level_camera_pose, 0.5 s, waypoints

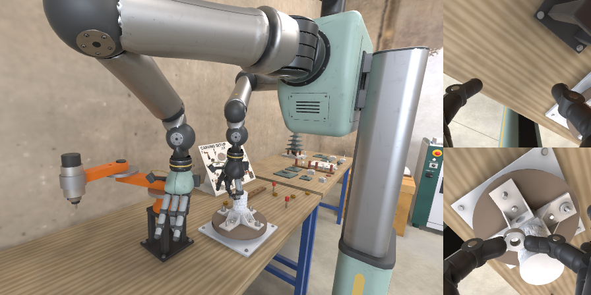R 49 328 739, -3 100 8, -40 -9 91, 16, tips 0 -19 129, 23 78 145, 0 14 131, -23 78 145. L -105 317 550, 0 100 0, 14 0 99, 74, tips 0 47 145, 23 -101 131, 0 -45 146, -23 -101 131. Base. Camera 496, 1 19 98, 100 -4 0
R512582435497600508460491591016t500500500i500500500m500500500r500500500 L474579387500600500514500599074t500500500i500500500m500500500r500500500 B500500500

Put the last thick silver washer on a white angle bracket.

R509601431496600507449492586001t500509495m500485492 L474579388500600500514500599075i500497497m500501500r500498498
